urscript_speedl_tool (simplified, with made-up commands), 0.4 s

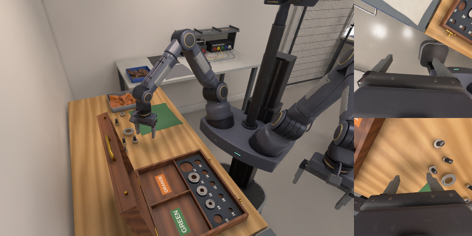R -141 676 772, 0 100 0, -95 0 32, 73. L 439 548 369, 0 100 0, -70 0 71, 110. Base. Camera 772, 1 60 80, 100 -2 0

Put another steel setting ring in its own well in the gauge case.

right: speedl(in_tool([-0.090, 0.197, -0.001, 0.00, 0.00, 0.03]), a=5)
right: rq_move(80)
left: speedl(in_tool([0.000, 0.001, 0.000, 0.00, 0.00, 0.00]), a=5)
left: rq_move(0)
set_base([0.000, 0.000, 0.000])
